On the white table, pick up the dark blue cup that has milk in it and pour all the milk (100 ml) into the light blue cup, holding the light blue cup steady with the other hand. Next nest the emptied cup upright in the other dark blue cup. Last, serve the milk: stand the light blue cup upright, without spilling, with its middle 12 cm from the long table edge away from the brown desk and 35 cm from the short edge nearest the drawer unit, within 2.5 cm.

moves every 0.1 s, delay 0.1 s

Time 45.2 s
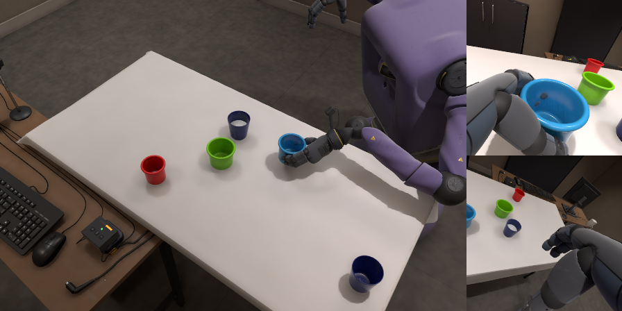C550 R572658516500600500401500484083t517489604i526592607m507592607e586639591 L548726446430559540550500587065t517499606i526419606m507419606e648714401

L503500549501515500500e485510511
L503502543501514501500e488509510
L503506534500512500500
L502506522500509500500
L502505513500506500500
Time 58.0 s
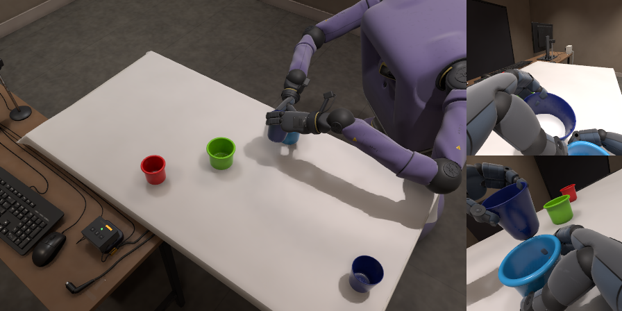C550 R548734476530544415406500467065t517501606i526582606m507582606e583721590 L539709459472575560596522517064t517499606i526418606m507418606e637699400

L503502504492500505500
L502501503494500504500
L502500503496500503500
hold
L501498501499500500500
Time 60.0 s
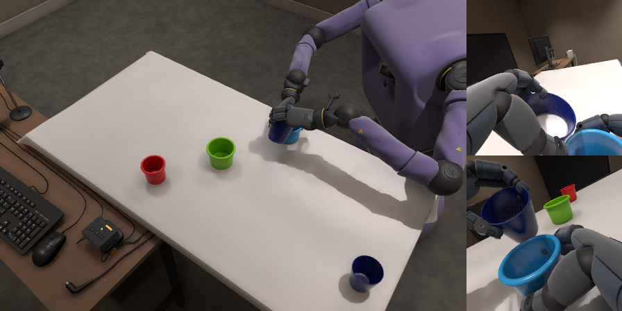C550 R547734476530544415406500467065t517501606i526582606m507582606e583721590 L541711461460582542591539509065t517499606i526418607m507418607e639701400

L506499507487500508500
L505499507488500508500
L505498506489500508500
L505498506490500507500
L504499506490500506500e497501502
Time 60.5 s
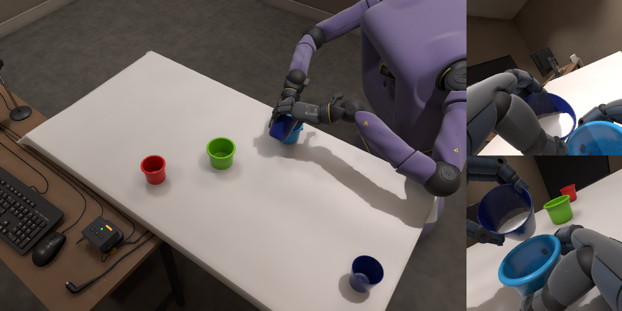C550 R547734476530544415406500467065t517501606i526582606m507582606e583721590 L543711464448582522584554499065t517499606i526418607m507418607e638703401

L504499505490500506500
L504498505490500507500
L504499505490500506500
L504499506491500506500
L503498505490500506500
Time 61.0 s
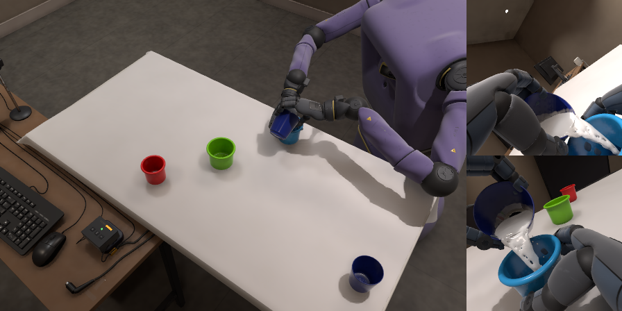C550 R547734476530544415406500467065t517501606i526582606m507582606e583720590 L545712466438578507577562488065t517499606i526418607m507418607e638705402

L503498505490500506500
L504498505491500507500
L504499505490500507500
L504499506490500506500
L504499506490500507500
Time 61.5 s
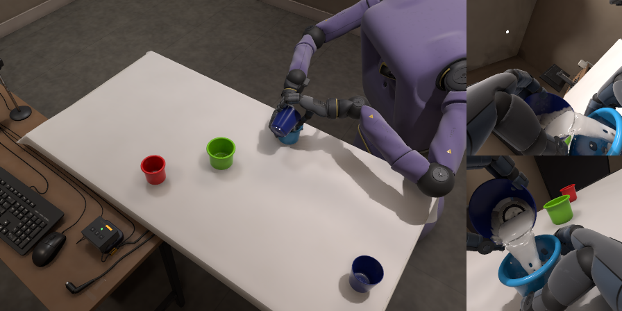C550 R547734476530544415406500467065t517501606i526582606m507582606e583720590 L546711467429570493569568476065t517499606i526418607m507418607e637707404

L504498506489500507500
L504498506488500508500
L505498507488500508500e496504503
L505499507487500508500e496504504
L505498507486500509500e496505504
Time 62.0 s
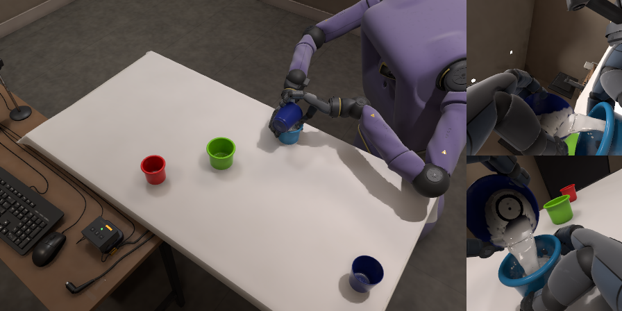C550 R548734476530544415406500467065t517501606i526582606m507582606e583721590 L548711470420557480560570461065t517499606i526418607m507418607e635710405

L505499507486500509500e497506505
L505499507486500509500e497506505
L505500507488500509500e498506504
L504500506489500507500t501477499
L503499504492500505500
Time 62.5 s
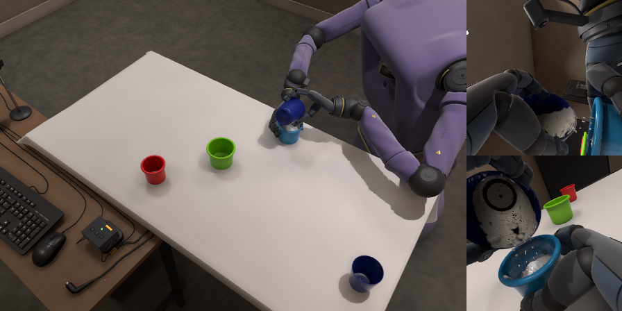C550 R547734476530544415406500467065t517501606i526582606m507582606e583721590 L550711473412536468548567443065t517499606i526418607m507418607e634713407

L502499503495500503500
hold
hold
L501498501500500501500
hold
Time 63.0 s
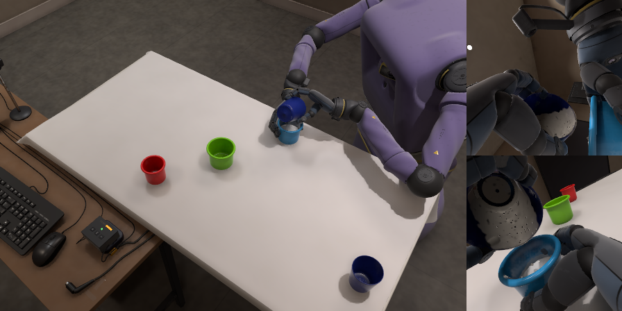C550 R547734476530544415406500467065t517501606i526582606m507582606e583721590 L550711474411528465545564438064t516499605i526418607m507418607e634714408

L501499501
hold
hold
hold
hold
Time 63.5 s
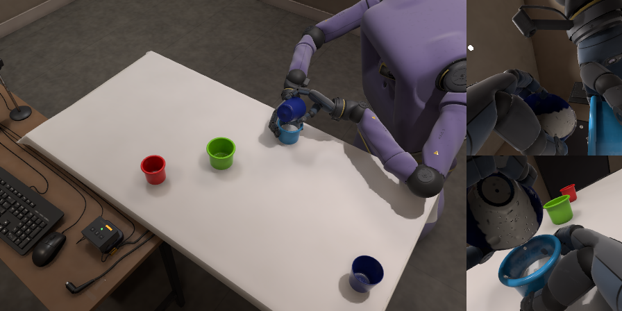C550 R547734476530544415406500467065t517501606i526582606m507582606e583721590 L550711474411528465544564438064t516499605i526418607m507418607e634714408

Rt501525499
hold
hold
L501498500502500499500
L500497499504500497500
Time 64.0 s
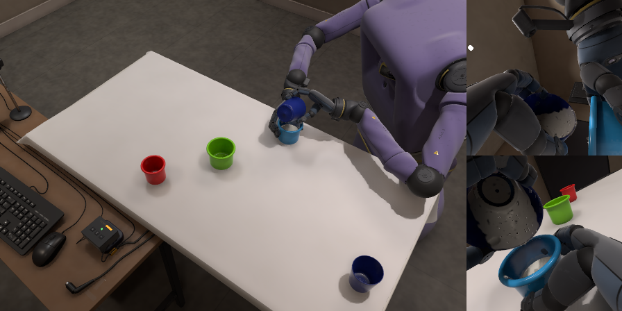C550 R547734476530544415406500467065t516501606i526582606m507582606e583721590 L550711474411528465544564438064t516499605i526418607m507418607e634714408

L499497497507500495500
L498496496509500493500
L497496495512500492500
L497495494514500491500
L497495493515500490500
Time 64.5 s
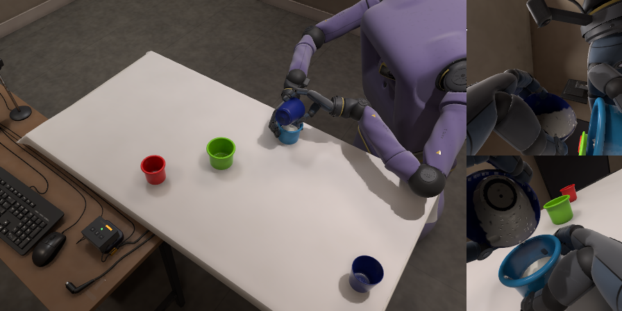C550 R547734476530544415406500467065t516501606i526582606m507582606e583721590 L549710472414542470551568448064t516499605i526418607m507418607e634712407

L497495492515499490500
L498495490515499491500e504490494
L500495487516499492500e508489492
L501495484516499492500
L501495483515499491500
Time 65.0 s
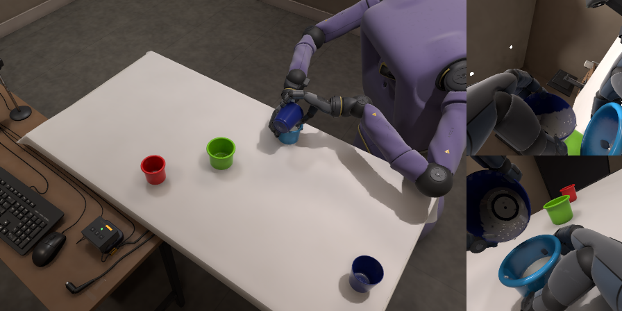C550 R547734476530544415406500467065t516501606i526582606m507582606e583720590 L548709467424563485564570469064t516499605i526418607m507418607e637707403

L501495482515498491500
L501495482516498492500
L501495482516498492500
L502495481515498492500
L504494479515498492500t503477499
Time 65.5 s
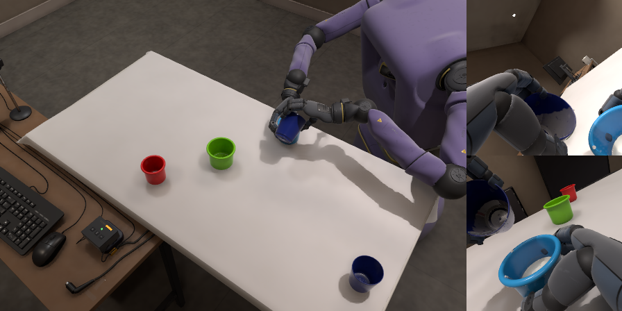C550 R547734476530544415406500467065t516501606i526582606m507582606e583721590 L548708457436577505576564492064t516499605i526418607m507418607e644702398

L506494475515497493500
L508493469514495495500
L511493463513494496500
L515491457512492497500
L517490453512491498500
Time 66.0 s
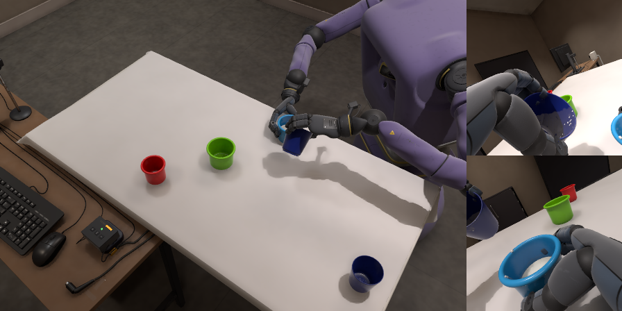C550 R547734476530544415406500467065t516501606i526582606m507582606e583721590 L552705441444580522583554515065t517499605i526418607m507418607e657694393

L518491452512491498500
L517491452511491498500
L518490451511490498500
L518490451512490498500
L518491452512491498500
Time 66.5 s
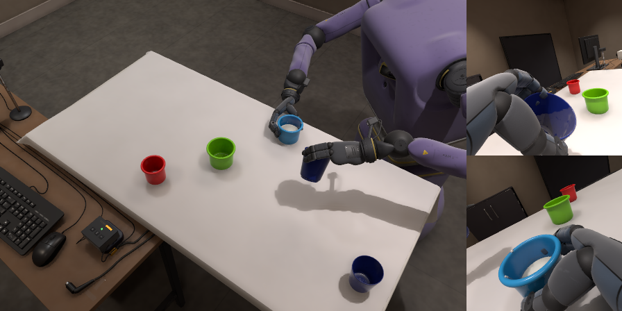C550 R547734476530544415406500467065t516501606i526582606m507582606e583720591 L561700414442576530580544541065t517499605i526418607m507418607e677682391

L517491452511491498500e518489503
L518491452511490498500e513493503
L518490452511490498500
L518490452511491498500
L517491453512491498500
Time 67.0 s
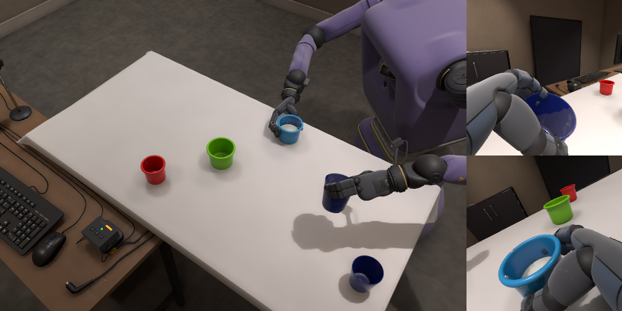C550 R547734476530544415406500467065t516501606i526582606m507582606e583720590 L570696387439570536571530563065t517499605i526418607m507418607e688674393

L517493452512490498500
L517496454511491498500
L517502456511491498500
L516509460510492499500
L513514466509493499500
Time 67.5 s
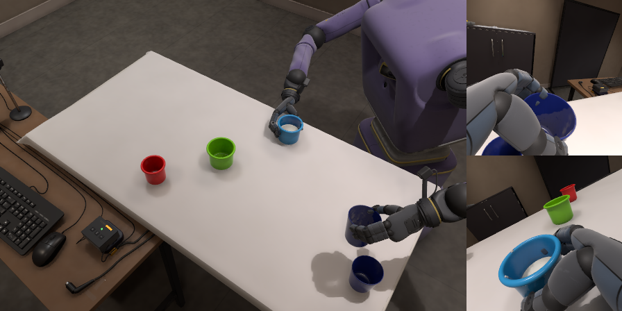C550 R547734476530544415406500467065t516501606i526582606m507582606e583720590 L579694361435564540560511579065t517499605i526418607m507418607e690674393

L510515473507494499500
L508512482505495499500
L506507489503497499500
L503503496
L501500500500499500500
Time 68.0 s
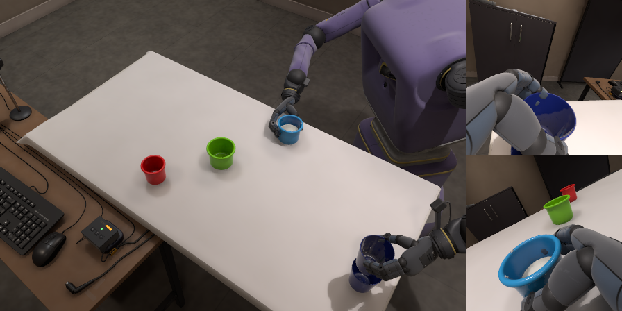C550 R547734476530544415406500467065t516501606i526582606m507582606e583720591 L584701347432560542552500586065t517499605i526418607m507418607e687677392

L501498501
hold
hold
hold
hold
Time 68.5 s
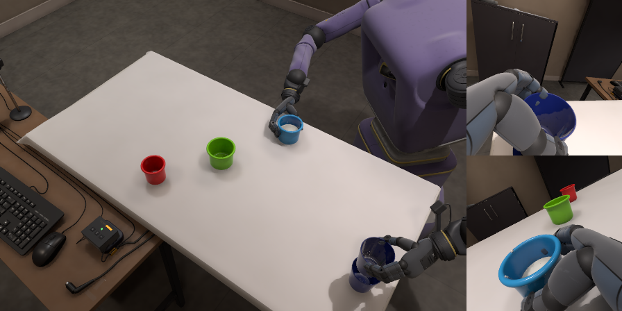C550 R547734476530544415406500467065t516501606i526582606m507582606e583720591 L584702346431560541551500586065t517499605i526418607m507418607e687677392

L501498502
hold
hold
hold
L502501502
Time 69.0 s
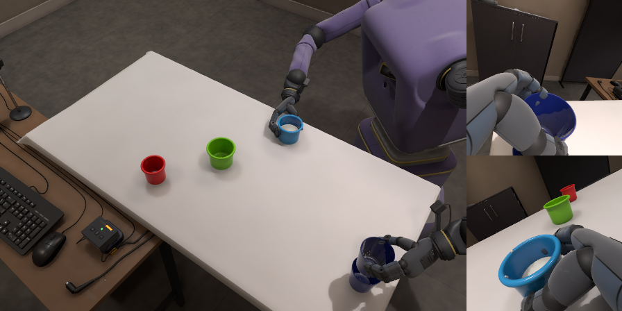C550 R547734476530544415406500467065t516501606i526582606m507582606e583720591 L584702347431560541551500586065t517499605i526418607m507418607e687676392

L502506502
L503513501
L502519501501500499500
L502521502
L501521502500500500500
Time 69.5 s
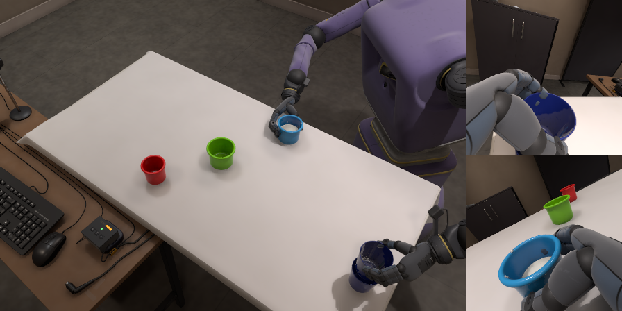C550 R547734476530544415406500467065t516501606i526582606m507582606e583720591 L585708347432560541551499586065t517499605i526418607m507418607e687677392

L501516501
L501511501
L501507501
L501503501
hold
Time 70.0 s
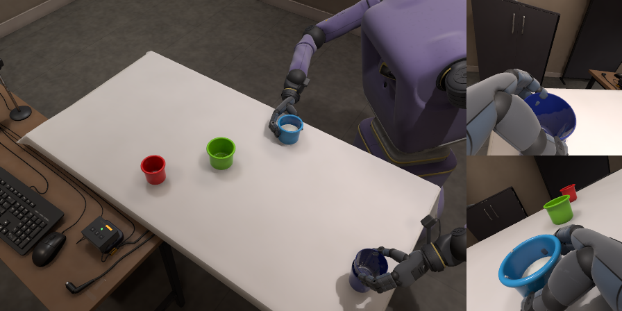C550 R547734476530544415406500467065t516501606i526582606m507582606e583720591 L585717347432560541551499586065t517499605i526418607m507418607e686679392

L501499502
hold
hold
L502498501t502482500i500514500m500508500
Lt501494500i500505500m500503500
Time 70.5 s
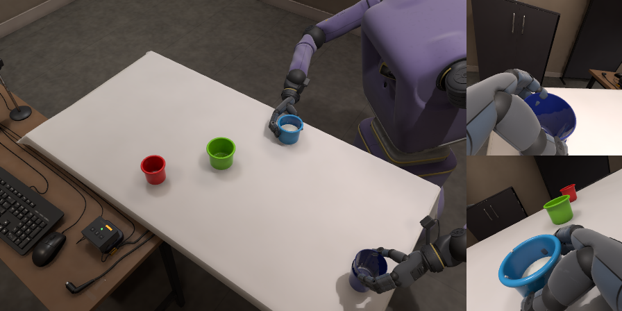C550 R547734476530544415406500467065t516501606i526582606m507582606e583720591 L585717347432560541551499586065t517499605i526418607m507418607e686679392

L501498501t500501500i500499500m500499500
Lt500503500i500497500m500497500
Lt500505500i500495500m500495500
Lt500512498i500490500m500491500
R502495500 L503495500t500510498
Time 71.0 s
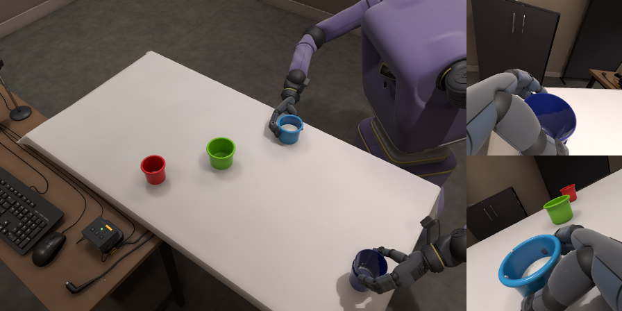C550 R547734476530544415406500467065t516501606i526582606m507582606e583720591 L585717347432560541551499586072t516503605i526415607m507415607e686679392

R503492499 L505491499t500506499i500495500
R506489496 L509485496t500501500
R508488493500499500500 L512479494
R513487489500498500500 L517472491
R517488484499497501500 L520468489
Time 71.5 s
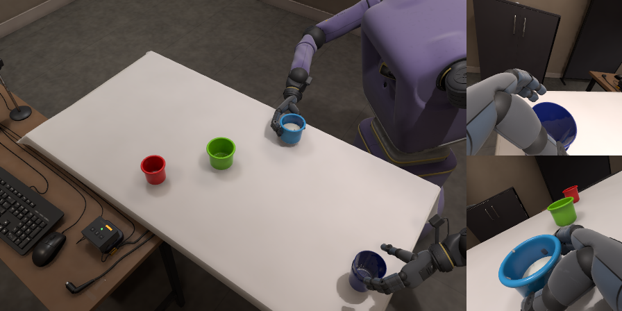C550 R549731473530544415406501466065t516501606i526582606m507582606e582720589 L588712345432560541551499586082t516512604i526408607m507408607e688677393

R521489479499496501500 L521468489
R523491476500495500500 L518472490
R526495474500495500500 L513480493
R527499473500495500500 L508488497
R525502474500496500500e502492476 L504493499
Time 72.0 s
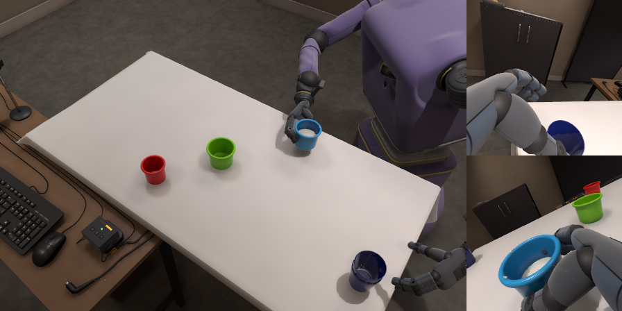C550 R559727463536543418408500460065t516501606i526582606m507582606e583719579 L597698339432560541551499586082t516511604i526408607m507408607e692674394

R522502478500496500500e498485480 L502495500
R517503483500497500500e498486484
R513503488500498500500e500489487 L502497502
R509502493e500492491
R506502496500499500500e500495494 L502497501
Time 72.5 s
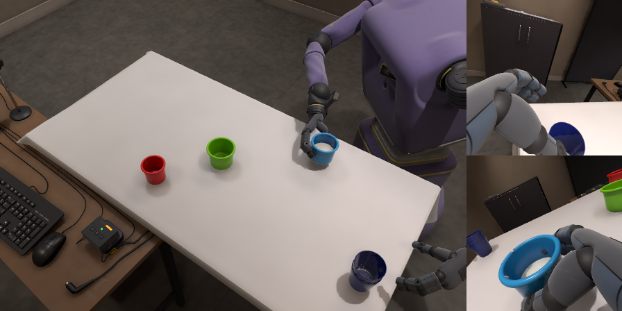C550 R571729449542544421412500453065t516501606i526582606m507582606e584713569 L599696338432560542551499586082t516511604i526408607m507408607e692674394

Re500497496
R502499501
hold
hold
hold
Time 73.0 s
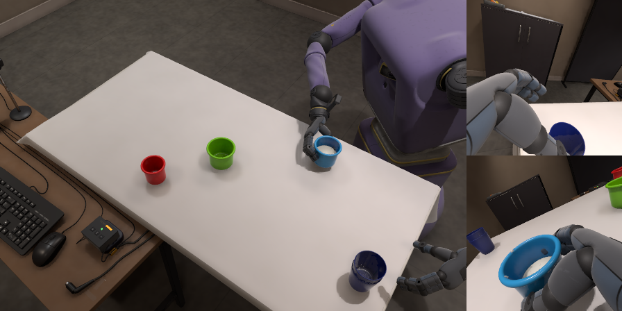C550 R573730448543544421412500452065t516501606i526582606m507582606e584713568 L599696338432560541551499586082t516511604i526408607m507408607e693674394

hold
R500499501
R501502501
R502504501
R501504501
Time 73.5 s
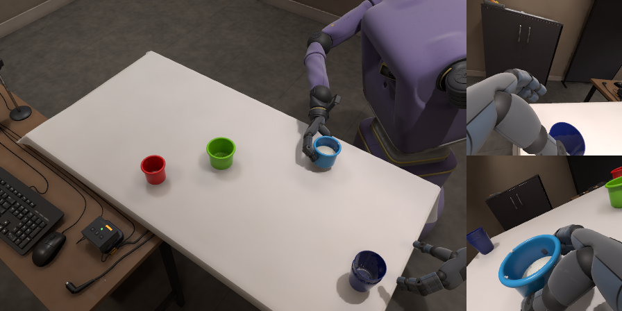C550 R572731448543544421412500452065t516501606i526582606m507582606e584713568 L599696338432560541551499586082t516511604i526408607m507408607e693674394

R501503501 L501498501
R502504502
R501504502499500499500
R500504501
R501504501
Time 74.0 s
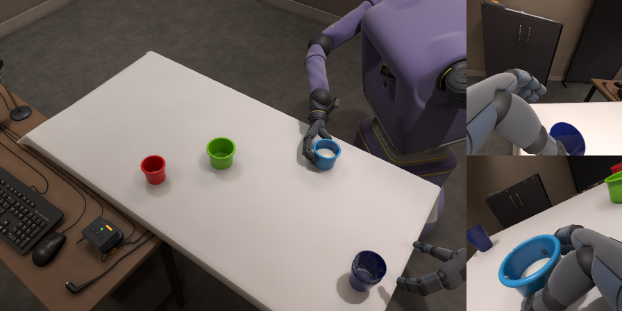C550 R572734448543543421412501452065t516501606i526582606m507582606e585715567 L599696338432560541551499586082t516511604i526408607m507408607e692674394

R501498502
hold
hold
hold
hold
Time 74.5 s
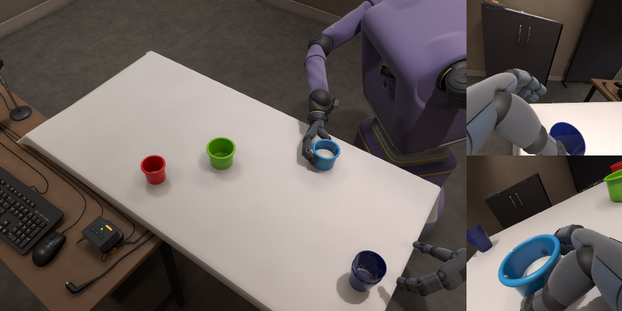C550 R572735448543543421412501452065t517501606i526582606m507582606e585715568 L599696338432560541551499586082t516511604i526408607m507408607e692674394

hold
Rt501524499
Rt501517500i500487500m500494500
Rt500501501i500499501m500502501
Rt500490499i500508500m500509500
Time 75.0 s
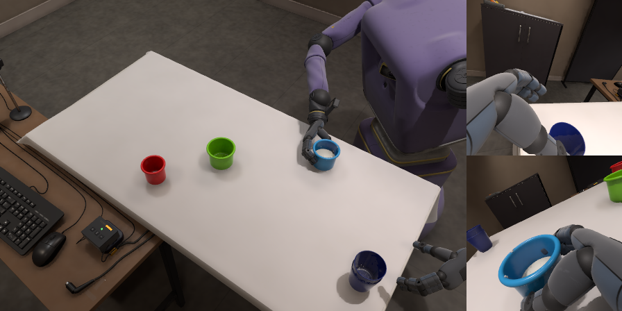C550 R572735448543543421412501452065t517501606i526582606m507582606e585715568 L599696338432560541551499586082t516511604i526408607m507408607e692674394

Rt500488498i500510500m500510500
R501498502t501488497i500509499m500509499
R500498504t500494499i500504500m500504500
R498497507t500498500i500501500m500501500
R495496513
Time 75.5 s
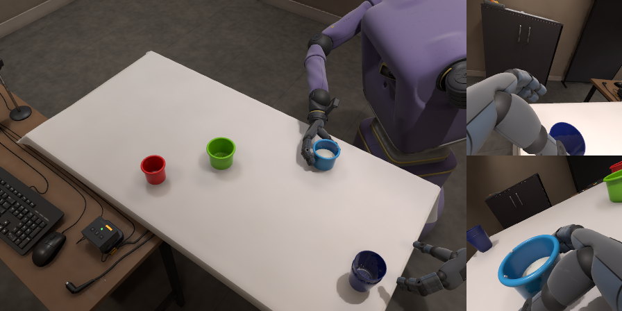C550 R572734448544543421412501452083t517489604i526592606m507592606e585715568 L599696338432560541551499586082t516511604i526408607m507408607e692674394

R492493518i500499500m500499500
R489488523
R488481525
R487473526
R487467525
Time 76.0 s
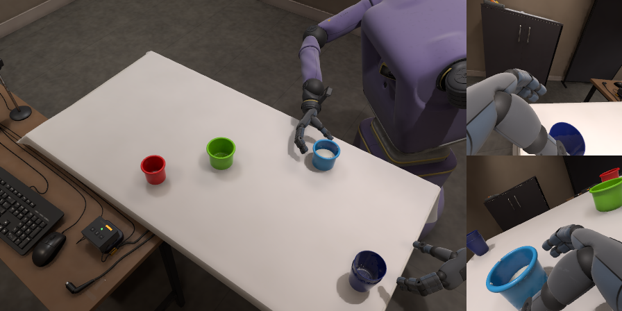C550 R567729458543543421412501452083t517489604i526592607m507592607e580711578 L599696338432560541551499586082t516511604i526408607m507408607e692674394

R490466522
R492469518
R495477513
R498485508
R500492504
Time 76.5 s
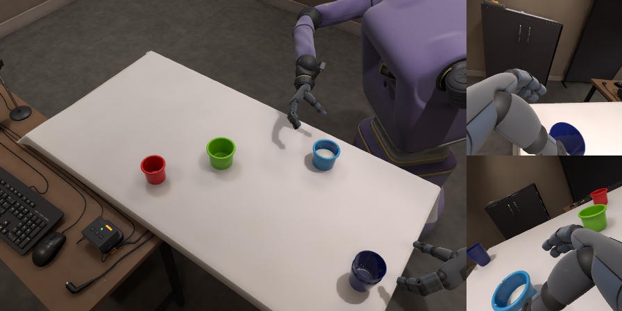C550 R561714469543543420412501452083t517489604i526592607m507592607e575699588 L599696338432560541551499586082t516511604i526408607m507408607e692674394

hold
hold
hold
hold
hold
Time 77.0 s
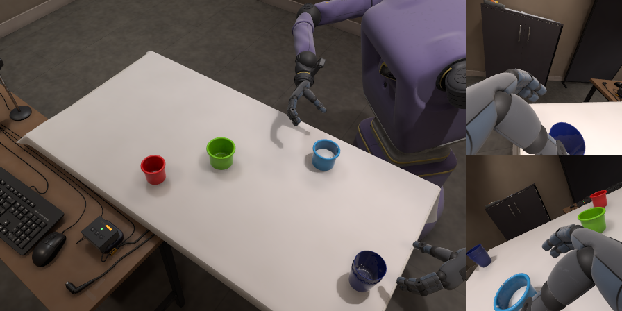C550 R560712470543542421412501452083t517489604i526592607m507592607e574697589 L599696338432560541551499586082t516511604i526408607m507408607e692674394

hold
hold
hold
hold
hold
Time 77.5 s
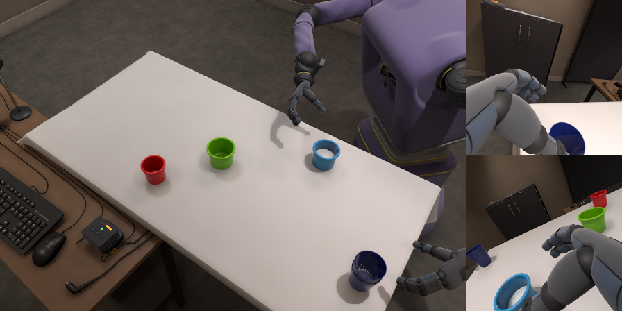C550 R560712470543542421412501452083t517489604i526592607m507592607e574697589 L599696338432560541551499586082t516511604i526408607m507408607e692674394

hold
hold
hold
hold
hold
